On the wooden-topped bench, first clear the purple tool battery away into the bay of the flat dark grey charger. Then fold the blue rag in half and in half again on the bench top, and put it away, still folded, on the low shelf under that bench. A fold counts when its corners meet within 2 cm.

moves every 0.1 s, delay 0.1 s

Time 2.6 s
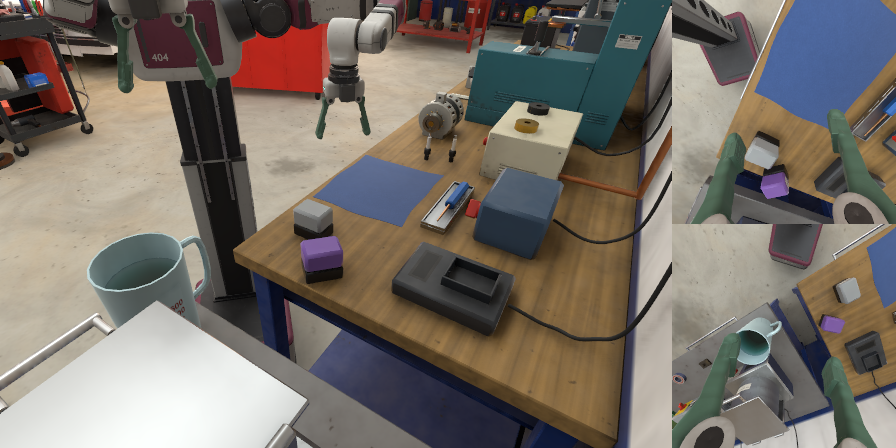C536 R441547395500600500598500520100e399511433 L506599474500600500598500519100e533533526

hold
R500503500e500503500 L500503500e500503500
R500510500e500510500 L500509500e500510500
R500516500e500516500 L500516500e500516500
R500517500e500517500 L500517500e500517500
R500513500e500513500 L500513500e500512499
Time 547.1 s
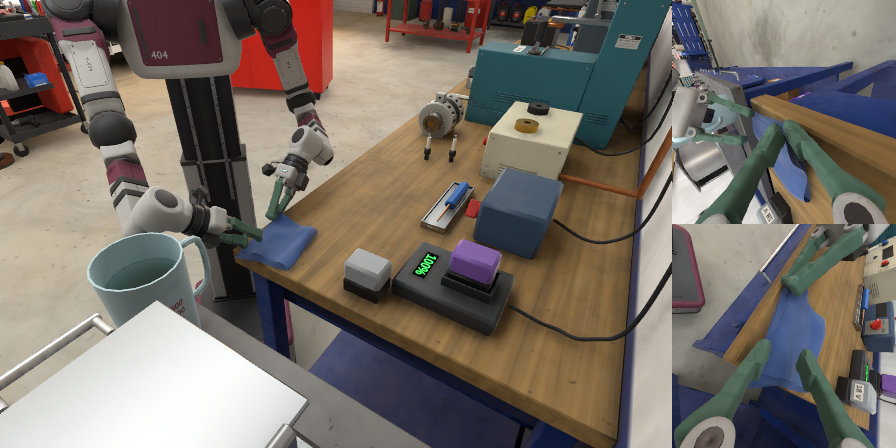C536 R455639424564565542577441474034e385585445 L462642447463562430522578558002e475602544

hold
L500502499
hold
hold
hold
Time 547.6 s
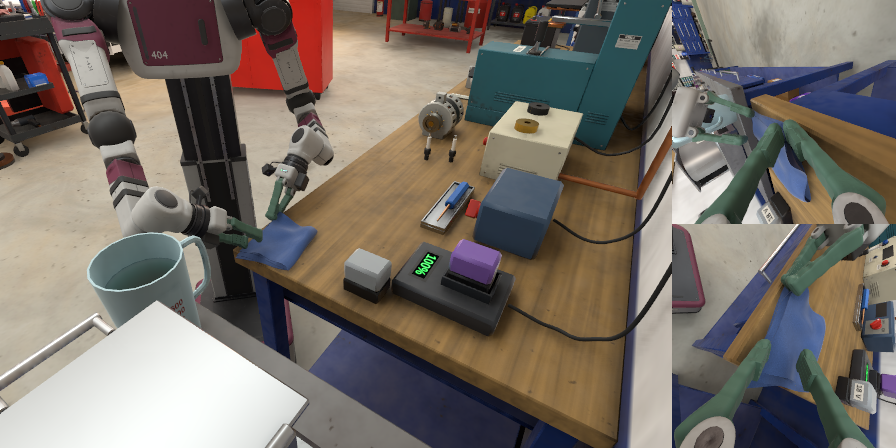C536 R455639423564565542577441475034e385585445 L462642447463562430522579558002e475602544

hold
hold
hold
hold
hold
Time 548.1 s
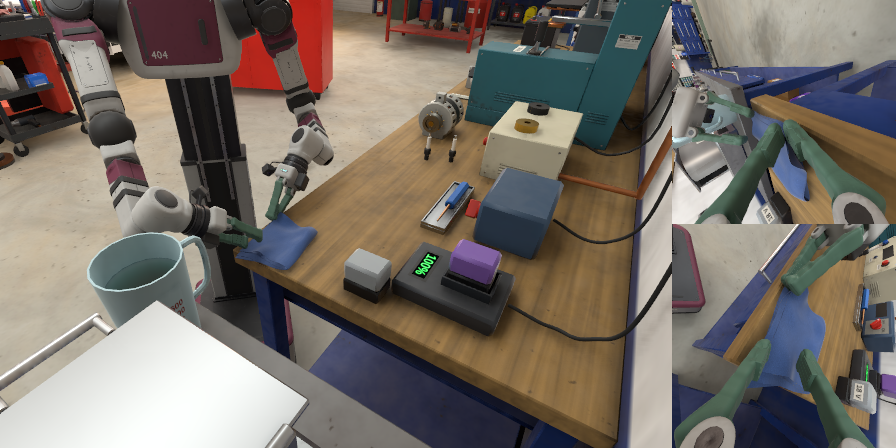C536 R455639423564565542577441475034e385585445 L462642447463562430522578558002e475602544

hold
hold
hold
hold
hold
hold
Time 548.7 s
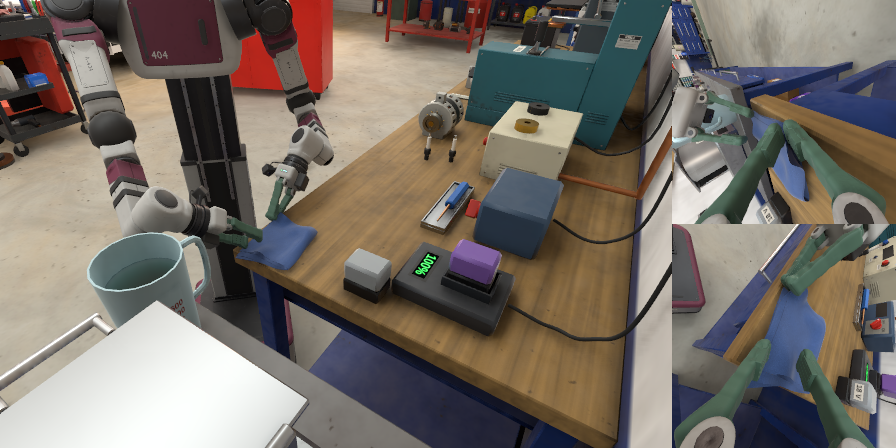C536 R455639423564565542577441475034e385585445 L462643447463562430522578558002e475602544

hold
hold
hold
hold
hold
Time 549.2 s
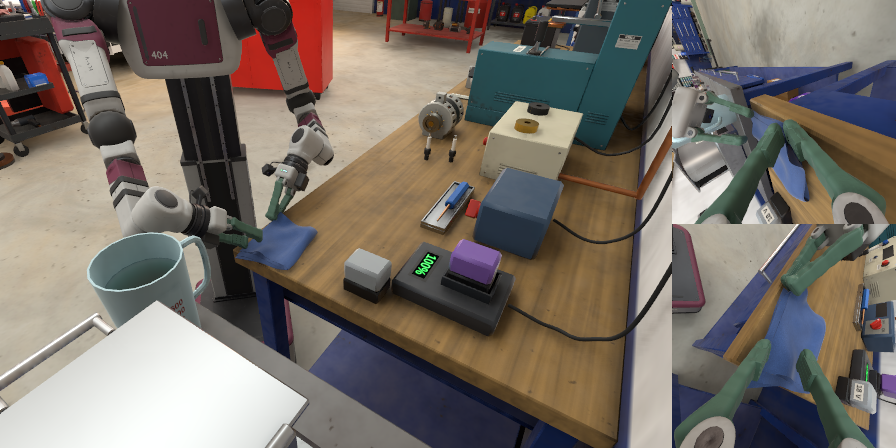C536 R455639423564565542577441475034e385585445 L462643447463562430522578558002e475602544

hold
hold
hold
hold
hold
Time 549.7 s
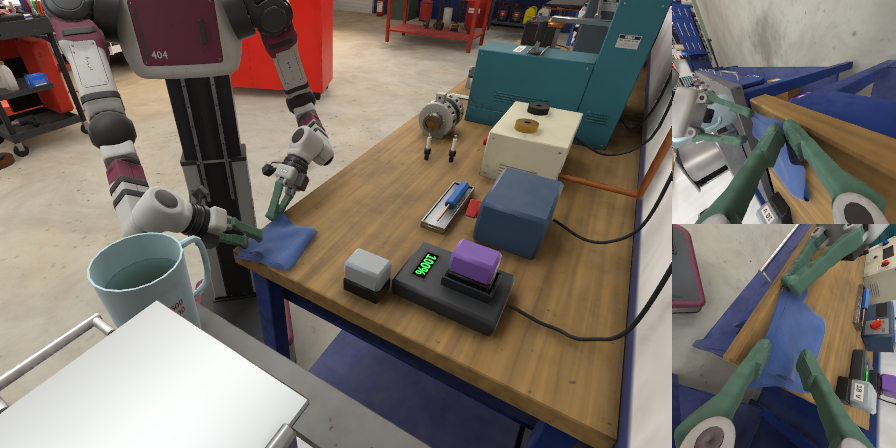C536 R455639423564565542577441475034e385585445 L462643447463562430522578558002e475602544

hold
hold
hold
hold
hold
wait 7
